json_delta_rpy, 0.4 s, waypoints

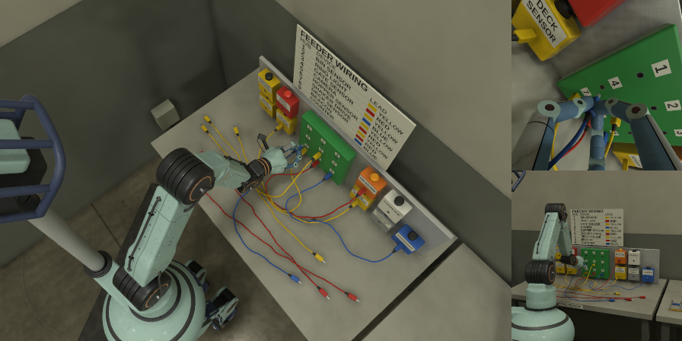R 618 -57 134, 90 -19 -39, 2 -89 46, 5, tips 0 -13 145, 3 2 141, -12 8 145. Base. Camera 96 -373 1343, 28 28 -92, 63 -78 -5

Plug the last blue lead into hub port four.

{"arm": {"position": {"x": 2.8, "y": -0.3, "z": 0.0}, "grip": 0.00, "thumb": {"thumb_x": -1.0, "thumb_y": 16.0, "thumb_z": -8.9}, "index": {"index_x": 0.8, "index_y": -0.1, "index_z": 0.0}, "middle": {"middle_x": 14.0, "middle_y": -19.0, "middle_z": -13.0}}, "base": {"forward": 0.1, "left": 0.0, "turn_left": 0.0}}
